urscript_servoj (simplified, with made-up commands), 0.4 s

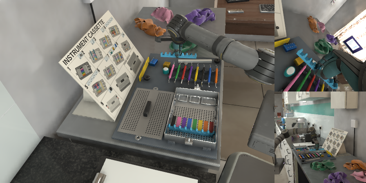R joints 121 -60 94 75 29 73 59, 556 18 96, 1 0 -100, 30 -95 0, 7, tips 12 28 104, 17 47 106, 4 48 105. Torso joints 481. Base. Camera 189 779 642, 48 -57 -67, -82 -56 -11
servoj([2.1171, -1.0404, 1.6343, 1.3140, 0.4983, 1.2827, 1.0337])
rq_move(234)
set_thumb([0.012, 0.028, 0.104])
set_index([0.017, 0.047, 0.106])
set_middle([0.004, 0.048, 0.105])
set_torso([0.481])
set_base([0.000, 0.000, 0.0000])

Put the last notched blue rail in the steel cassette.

servoj([1.8322, -1.0356, 1.5527, 1.4596, 0.4592, 1.3485, 1.1369])
rq_move(255)
set_thumb([0.015, 0.047, 0.097])
set_index([0.017, 0.033, 0.100])
set_middle([0.004, 0.043, 0.102])
set_base([0.000, 0.000, 0.0001])
